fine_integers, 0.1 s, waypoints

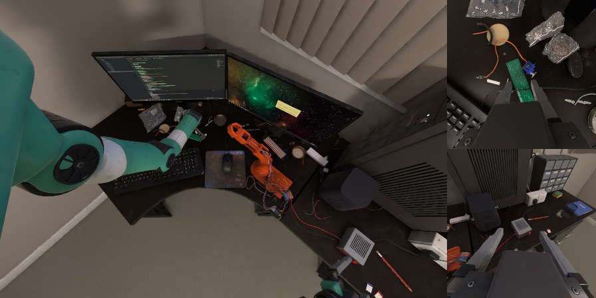R 535 -200 281, 84 0 -54, 0 -100 0, 80. L 131 529 33, -24 29 -93, 78 63 0, 42. Base. Head 75 68. Camera 215 55 857, 10 36 -93, 97 -26 0
53481,-19959,28113,27551,-1,15096,8000,13058,52909,3326,-11941,-25138,-2373,4187,0,0,0,13102,11856

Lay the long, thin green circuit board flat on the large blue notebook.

53484,-19970,28120,27546,-3,15098,8000,13065,52907,2252,-11848,-25181,-2364,4187,40,15,-2,13012,11756
